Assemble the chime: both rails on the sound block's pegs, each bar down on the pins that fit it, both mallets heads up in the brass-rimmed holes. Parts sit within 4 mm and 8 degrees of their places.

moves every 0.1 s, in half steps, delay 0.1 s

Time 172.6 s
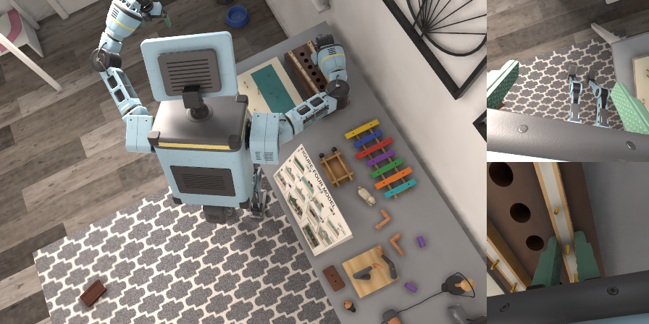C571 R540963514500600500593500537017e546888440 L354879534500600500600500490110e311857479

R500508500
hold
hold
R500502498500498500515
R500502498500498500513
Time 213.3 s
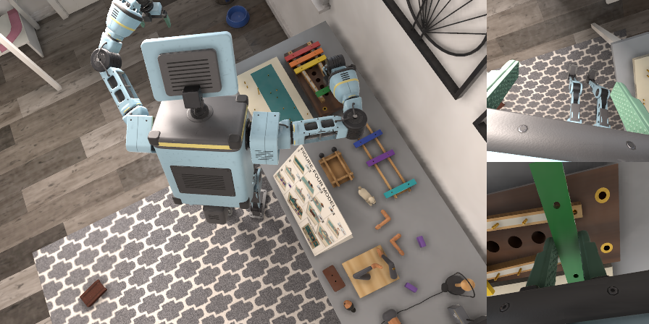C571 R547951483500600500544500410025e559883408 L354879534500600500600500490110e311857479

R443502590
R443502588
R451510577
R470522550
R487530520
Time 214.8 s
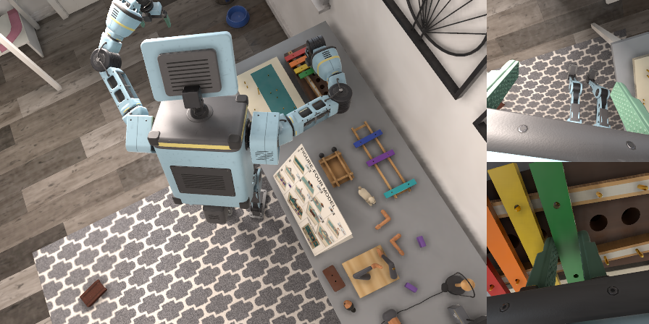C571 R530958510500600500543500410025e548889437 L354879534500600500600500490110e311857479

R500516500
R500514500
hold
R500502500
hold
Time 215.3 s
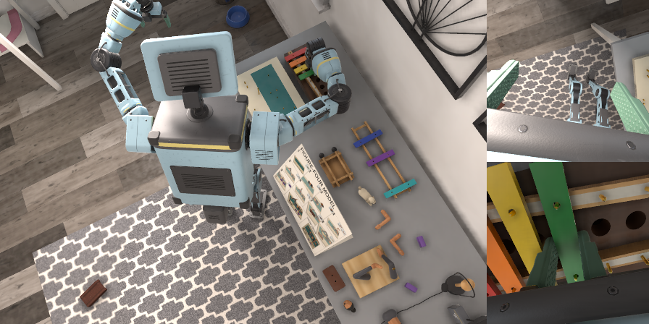C571 R530962510500600500543500410025e548890437 L354879534500600500600500490110e311857479

hold
R500500500500500500514
R500500500500500500507
hold
hold
hold
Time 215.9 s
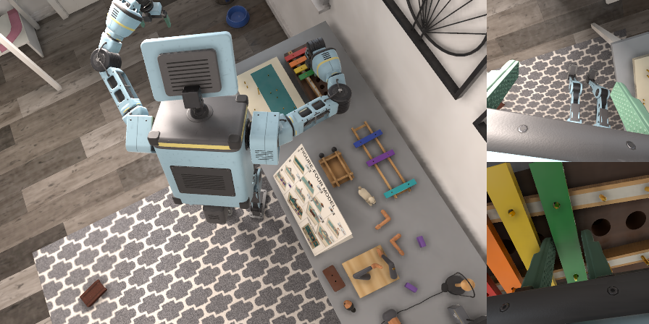C571 R530962510500600500543500410032e548890437 L354879534500600500600500490110e311857479

hold
R500488500
R500468500
R508454487
R522448465
R540458442
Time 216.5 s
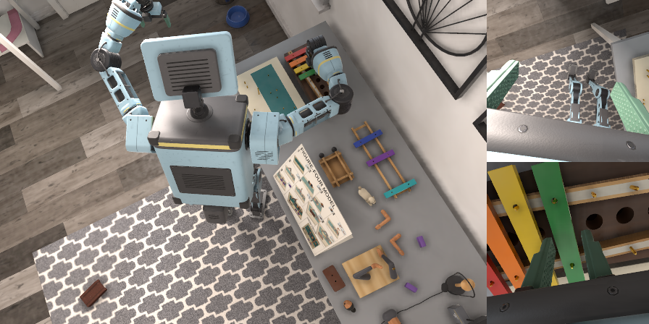C571 R530956509500600500543500410032e549888435 L354879534500600500600500490110e311857479

R551480423
R557496412
R557500410
R557500410500502500500
R557500412
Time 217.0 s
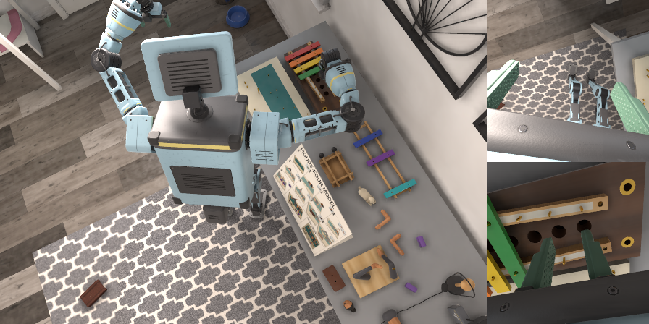C571 R545950486500600500543500410032e558884413 L354879534500600500600500490110e311857479

R557502410
R557502410
R557500408498500500504
R557498410e491486416
R559500410e487490417
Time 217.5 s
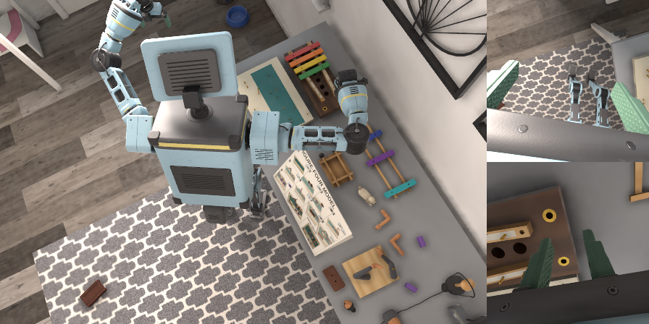C571 R561950461501600500542500409036e559878388 L354879534500600500600500490110e311857479

R555500412
R554498414500500500503
R557504408
R559500410500500500503
R559500410e475492443
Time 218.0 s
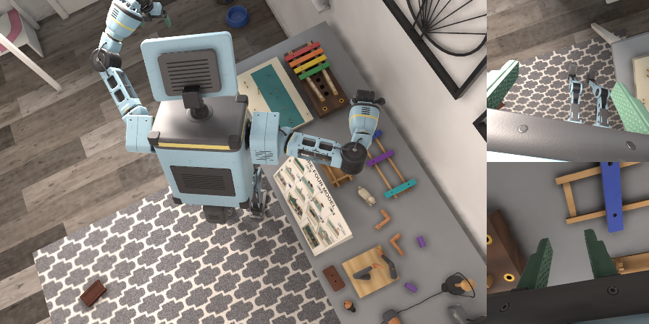C571 R577950436500600500542500409042e554874368 L354879534500600500600500490110e311857479

R559502410500500500503e476496449
R557504410e477496456
R557506410e480496462
R557512410e482500471
R557516410e486504475
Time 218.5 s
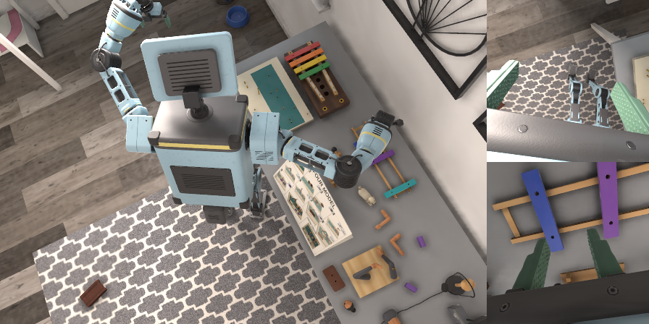C571 R593952411500600500542500409045e548872354 L354879534500600500600500490110e311857479

R557518412e491508482
R557520412e494512489
R557522412e497516495
R559520412e502520502
R558520414e507524509
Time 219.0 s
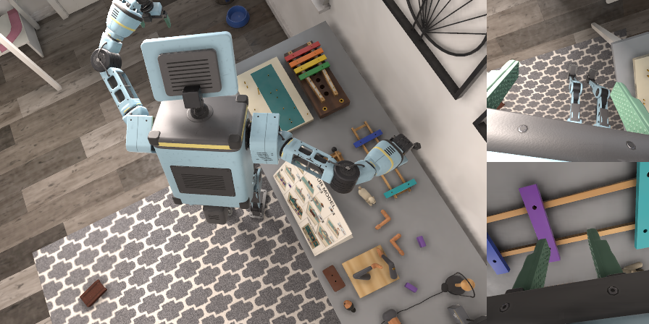C571 R608957387500600500542500409045e546875350 L354879534500600500600500490110e311857479

R556522418e512528516
R551520423e515532523
R543516434
R530512452
R519504473
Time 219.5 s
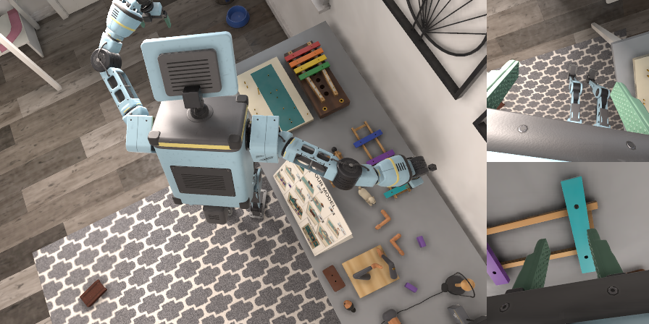C571 R622962366500600500542500409045e549883355 L354879534500600500600500490110e311857479

R508502487
hold
hold
R488514496500502500500
R479532491
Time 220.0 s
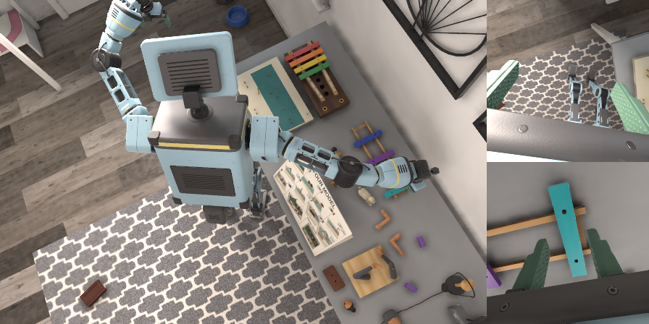C571 R623963363500600500542500409045e550885358 L354879534500600500600500490110e311857479

R479542491
R485546493
R490542496
R496532497
R500518500
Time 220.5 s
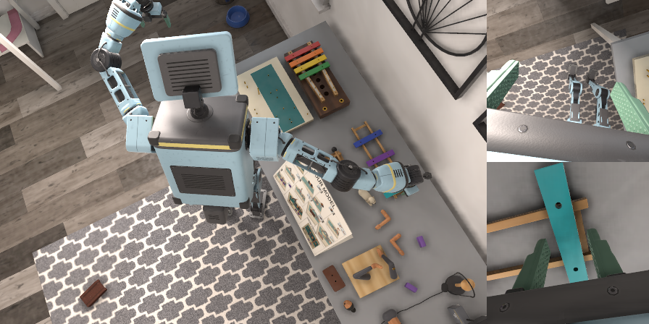C571 R619974361500600500542500409045e548889355 L354879534500600500600500490110e311857479

hold
hold
R500498500500500500472
hold
hold
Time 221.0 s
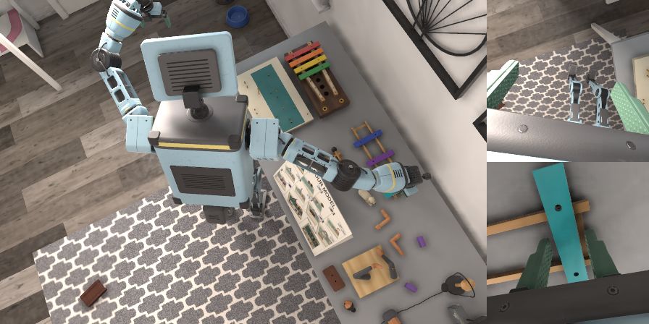C571 R619975361500600500542500409032e548890356 L354879534500600500600500490110e311857479

hold
R500498500
R500480500
R500460500
R500454500
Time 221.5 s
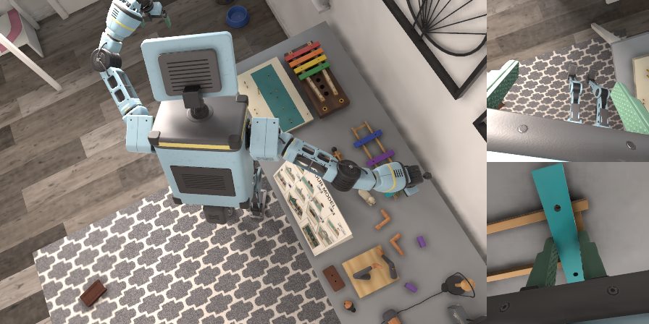C571 R619973361500600500542500409025e548889355 L354879534500600500600500490110e311857479

R500458498500500500490
R500474498
hold
hold
hold
hold
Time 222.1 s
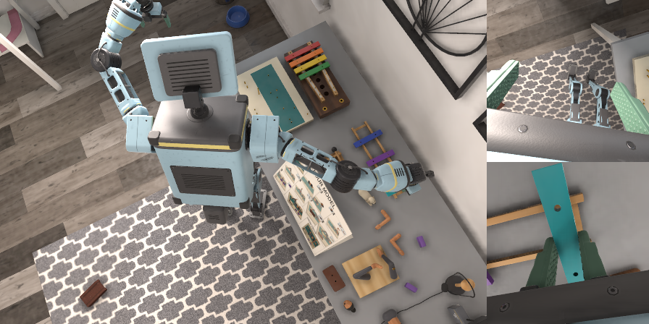C571 R619966361500600500542500409025e547883353 L354879534500600500600500490110e311857479

hold
R489494518e492496487
R475486541
R462478563
R451474579
R445472588
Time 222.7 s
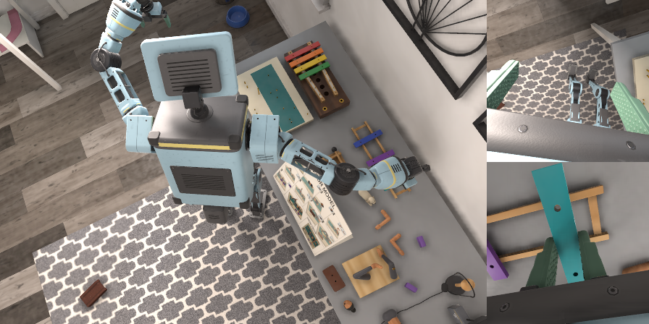C571 R614963369500600500542500409025e545879349 L354879534500600500600500490110e311857479

R445472590e493474495
R445472592e498480500
R445472592e503482507
R443472592e508484511
R443476592e511490518
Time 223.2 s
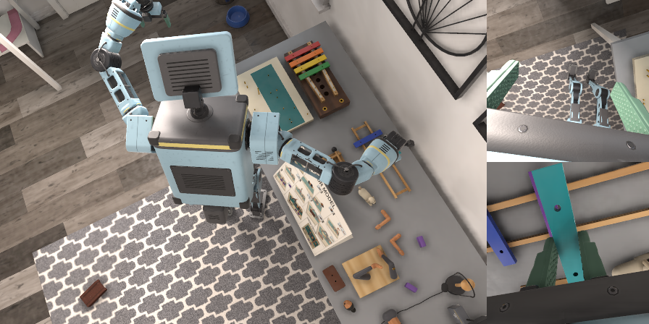C571 R599955394501600500542500409025e544871348 L354878534500600501600500490110e311857479

R444478594e516494525
R442486594e521500534
R442492594e522504540
R442496596e525508547
R442498596e528512553
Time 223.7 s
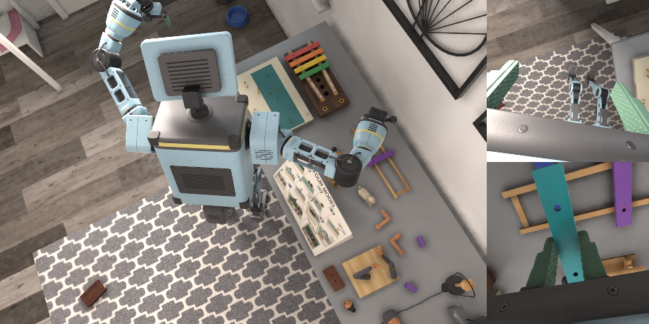C571 R583950420500600500542500409025e549870356 L354879534500600500600500490110e311857479

R442498596e529514559
R442502594e528518565
R442500594500498500500
R442498594
R442500596
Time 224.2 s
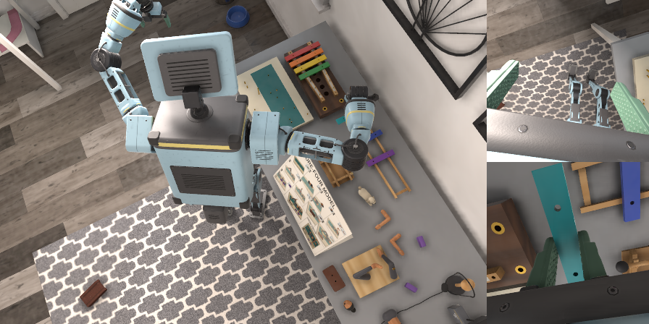C571 R567950446500600500542500409025e556874373 L354879534500600500600500490110e311857479

R444500596
R444500596
R442500594502500500500
R442500594
R442498594
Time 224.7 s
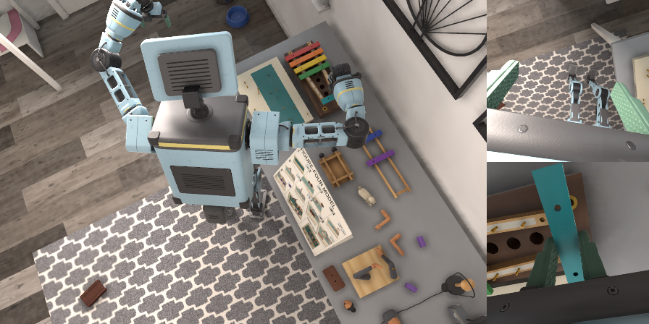C571 R552950473500600500542500409025e560880398 L354879534500600500600500490110e311857479

R442500594
R445504590e478516596
R450510581e476512587
R467520553
R484530524
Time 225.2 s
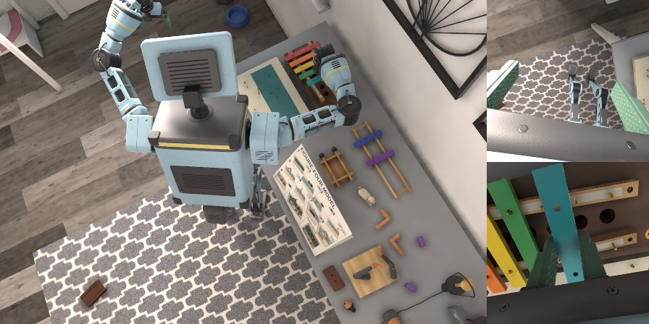C571 R537951498500600500542500409025e555886423 L354879534500600500600500490110e311857479

R497522506
hold
hold
hold
R498502500
R498506500
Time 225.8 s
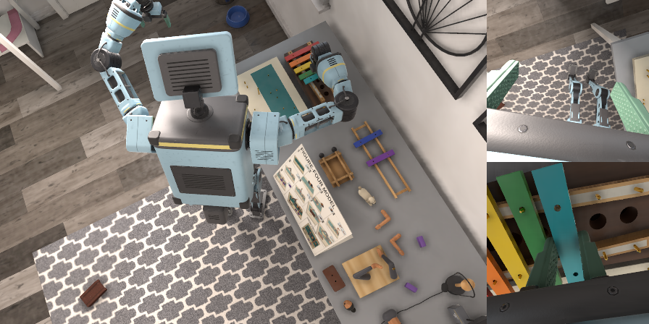C571 R535956501500600500542500409025e553887427 L354879534500600500600500490110e311857479

R498510498
R500512498
R500514500
R500516500498500500500
R500518500
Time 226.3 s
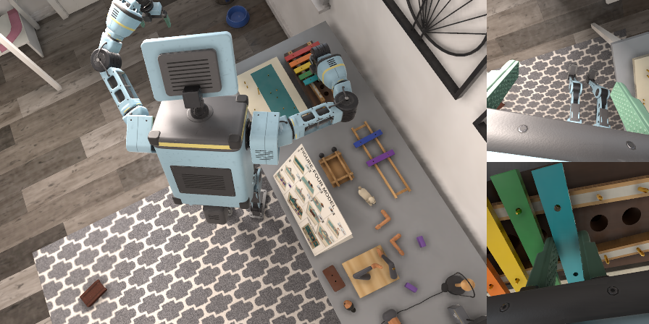C571 R534959501500600500542500409025e553888427 L354879534500600500600500490110e311857479

R500516500
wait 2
R500502500
hold
R500502500500500500515
R500502500500500500507
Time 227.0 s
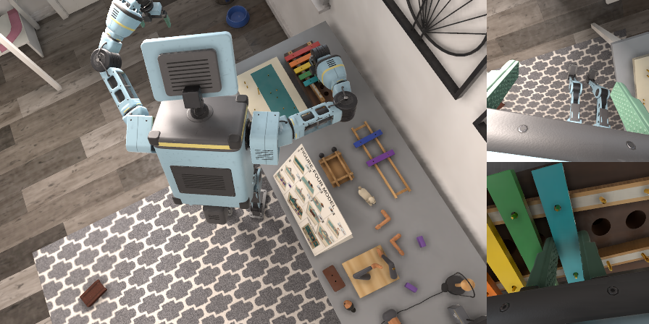C571 R534961501500600500542500409025e553889428 L354879534500600500600500490110e311857479

hold
hold
R500496500
R500478500
R503458496
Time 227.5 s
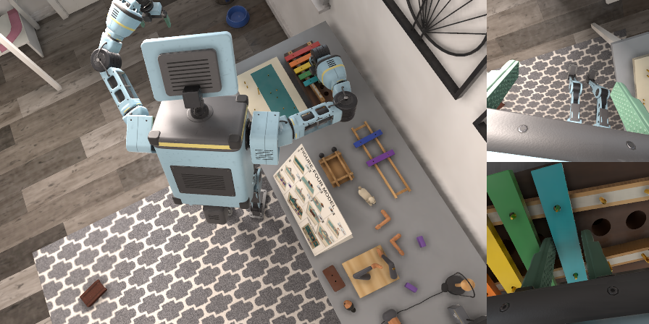C571 R534962501500600500542500409032e553889428 L354879534500600500600500490110e311857479

R520448477
R540454454500498500500
R556472432
R564490417500500500504
R569500412
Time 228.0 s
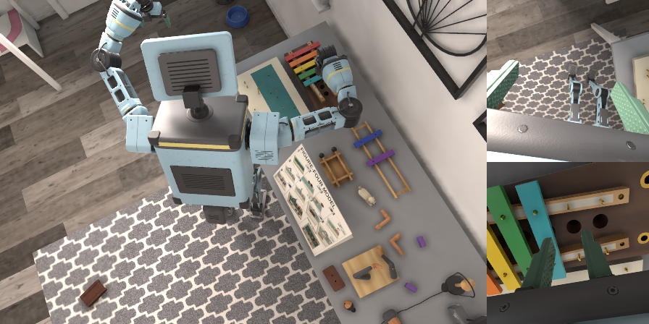C571 R542951491500600500543500410032e557885416 L354879534500600500600500490110e311857479

R569500414
R569500412500498500500
R569500414500498500507
R569502412
R569504412
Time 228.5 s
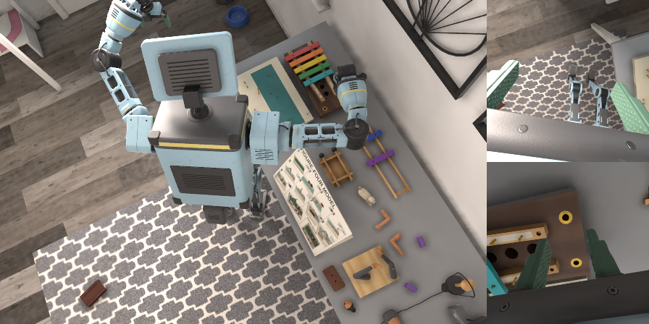C571 R561950467500600500544500410043e559879391 L354879534500600500600500490110e311857479

R569512414
R566518416500498500500e487488441
R564528417e488494451
R566532417500500500505e490492462
R564534419e491492468
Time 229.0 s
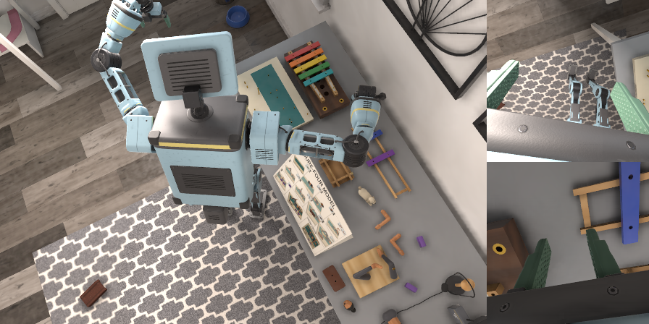C571 R579955444500600500545500411043e556874374 L354879534500600500600500490110e311858479

R557532426e492496476
R541528444498498500497
R530516462
R515506482
hold
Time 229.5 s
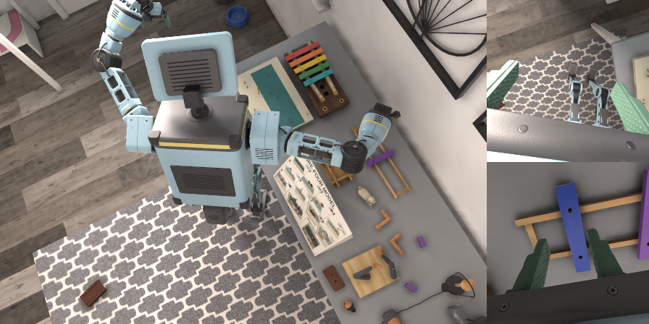C571 R593962426500600500545500411045e554873369 L354879534500600500600500490110e311858479

R500500500
hold
hold
hold
R489516494
R478532488
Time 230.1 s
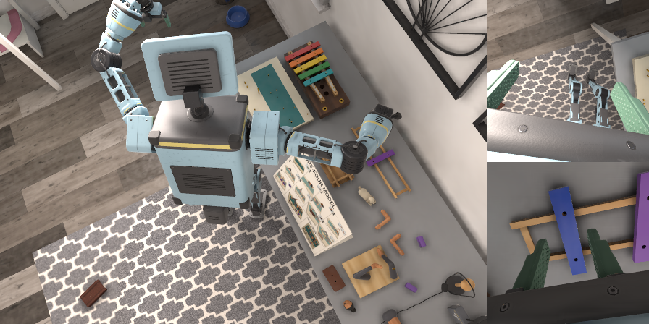C571 R593963425500600500545500411045e554873368 L354879534500600500600500490110e311858479

R478542488
R483546491
R490542498
R498532502
R500518500
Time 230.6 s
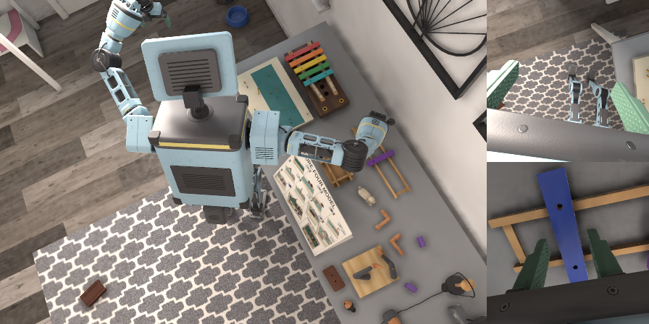C571 R589974423500600500545500411045e555874370 L354879534500600500600500490110e311858479

hold
hold
R500500500502500500472
R502500500
hold
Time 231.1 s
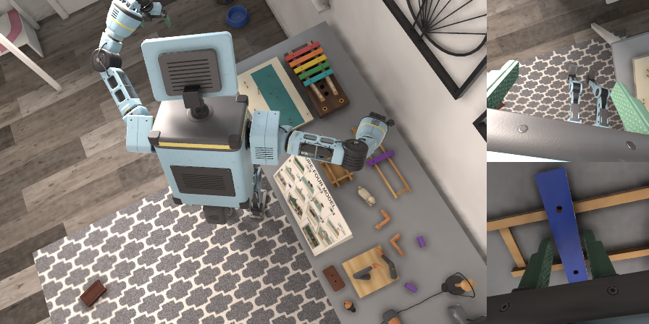C571 R588976423500600500545500411029e555874371 L354879534500600500600500490110e311858479

hold
R500496500
R500480500e496500485
R500460500
R500454500
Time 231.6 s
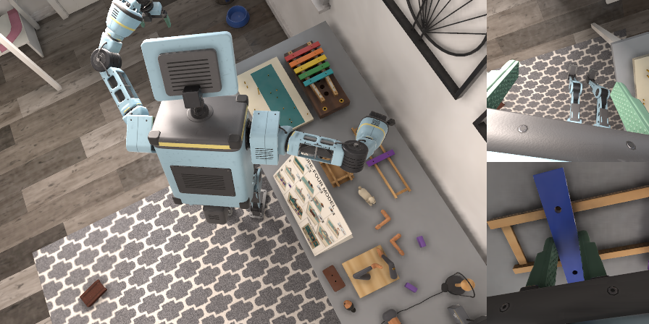C571 R589972423500600501545501411025e555874370 L354879534500600500600500490110e311857479

R498460498498500500500
R500474500
hold
hold
R487490516
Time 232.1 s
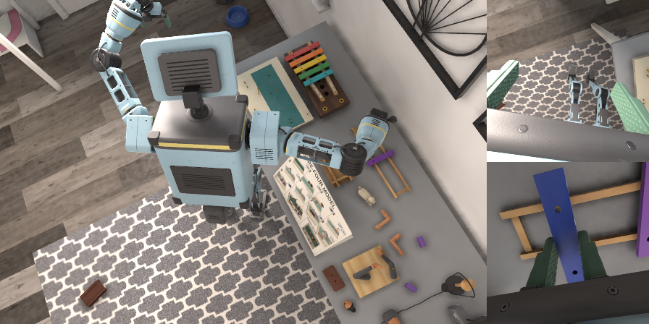C571 R589965423500600500545500411025e554872366 L354879534500600500600500490110e311857479

R474478534
R461466552500502500500
R451458567
R445456574e508510524
R443458578e511516532
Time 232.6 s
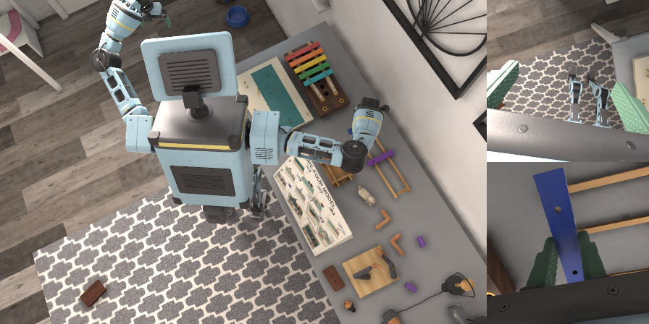C571 R579957436500600500544500410025e554872369 L354879534500600500600500490110e311857479

R438464581
R436472585
R436486585
R436496585500502500500
R436500585
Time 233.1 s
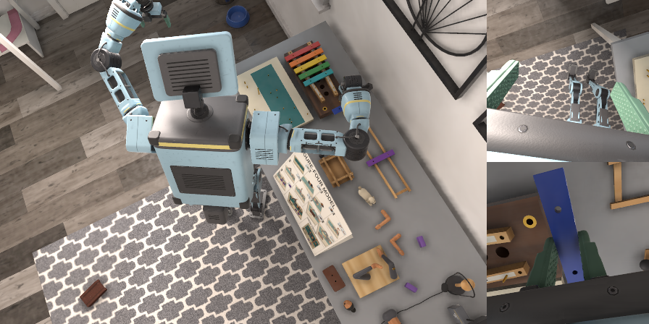C571 R562950459500600500544500410025e558876382 L354879534500600500600500490110e311857479

R435500587
R437500587
R439498587
R442502584e490516588
R448510573502502500500
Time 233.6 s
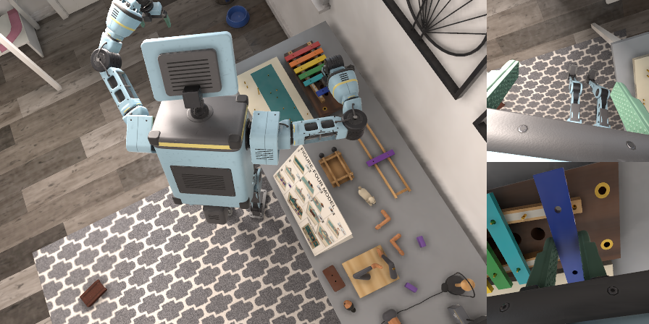C571 R545950483500600500543500410025e559883405 L354879534500600500600500490110e311857479

R466520547
R485532518500500500500
R497522504
hold
R500500500
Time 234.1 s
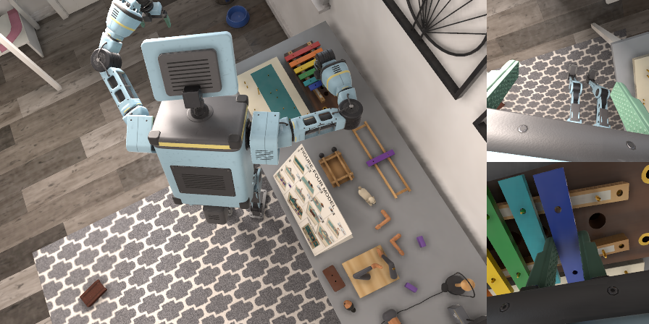C571 R539956491500600500543500410025e557886417 L354879534500600500600500490110e311857479

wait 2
R498502500
R498506498
R498510498
R498514500
R500516500
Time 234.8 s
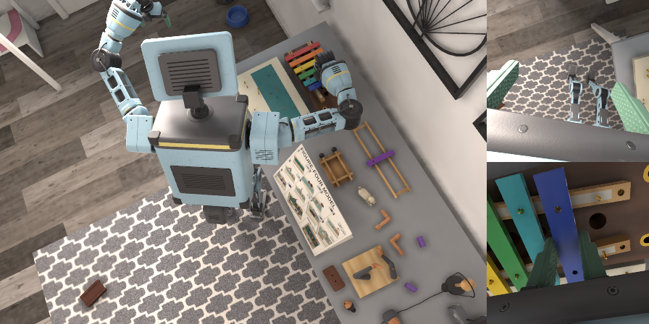C571 R538957491500600500543500410025e557886417 L354879534500600500600500490110e311857479

R500516500
R500516500
R500516500
hold
hold
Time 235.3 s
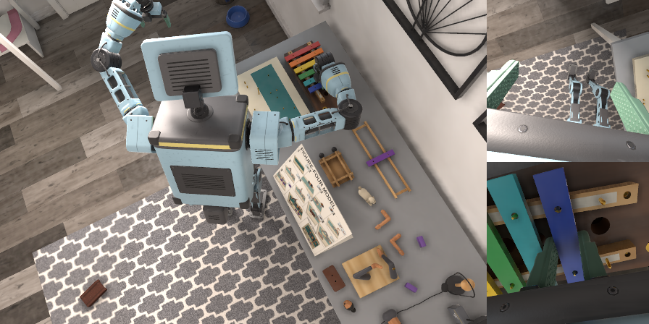C571 R538962491500600500543500410025e556888418 L354879534500600500600500490110e311857479

hold
R500502500500500500514
R500502500500500500507
hold
hold
R500490500
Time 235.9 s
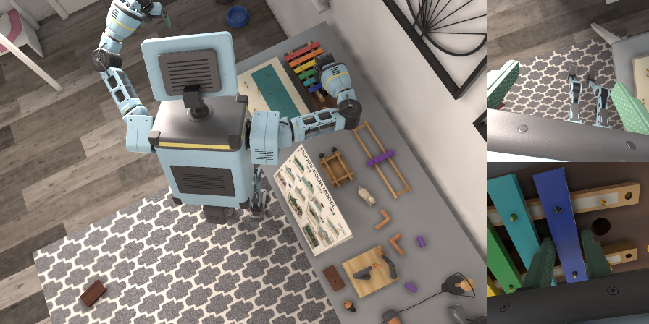C571 R538962491500600500543500410032e556888418 L354879534500600500600500490110e311857479

R500470500
R508452489
R523448469
R541460446
R554480428
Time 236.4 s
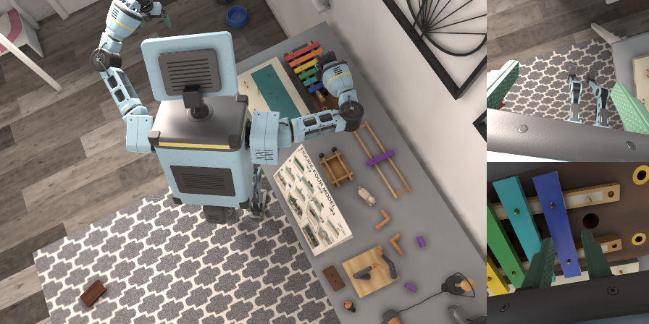C571 R541953488500600500543500410032e558885413 L354879534500600500600500490110e311857479

R560498417
R562502415
R562500415498500500505
R560498417
R560500417
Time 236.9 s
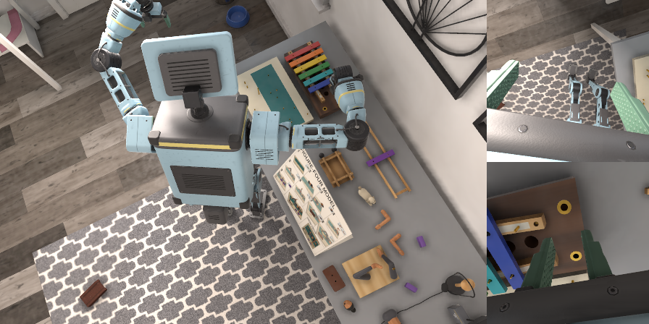C571 R557951466500600500543500410033e559879391 L354879534500600500600500490110e311857479

R562500415
R564500415500502500505
R564500417e482486436
R562504417500500500503
R564510417
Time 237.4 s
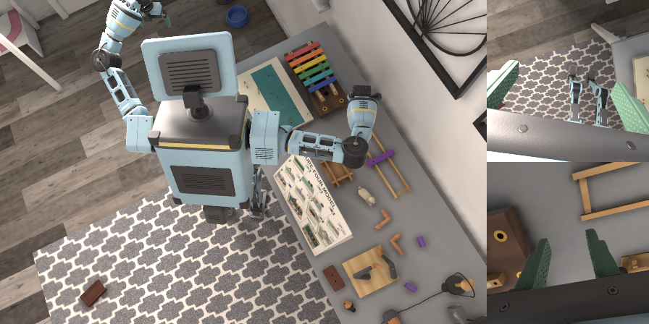C571 R574951443500600500542500409042e555873371 L354879534500600500600500490110e311857479

R562516415
R562520419e485496467
R561524421e488502474
R561528421e493504481
R559528422500502500500e494506485
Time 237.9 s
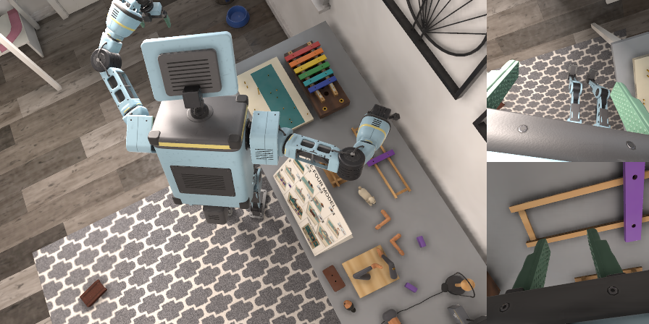C571 R591955420500600500542500409045e551871361 L354879534500600500600500490110e311858479

R555528426e497510491
R545524436
R533514457
R520508475
R508504489
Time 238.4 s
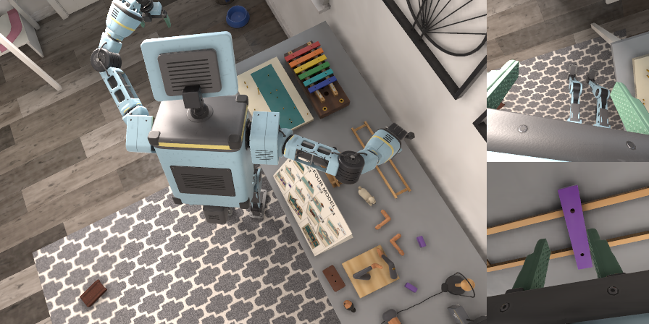C571 R604962402500600500542500409045e550873359 L354879534500600500600500490110e311857479

hold
hold
R488516496
R477532490
R478542488
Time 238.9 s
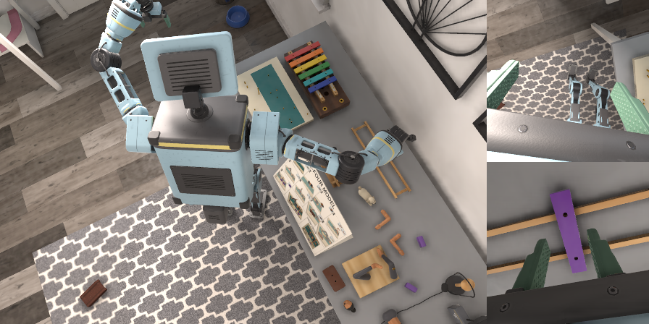C571 R604964400500600500542500409045e550873358 L354879534500600500600500490110e311857479

R483546493
R492542499e505516507
R498532500
R500518498
hold
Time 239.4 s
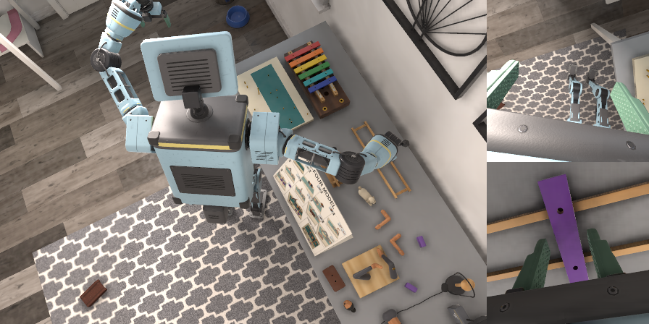C571 R601975399500600500542500409045e551875359 L354879534500600500600500490110e311857479

hold
R500498500500500500472
R500500500
hold
hold
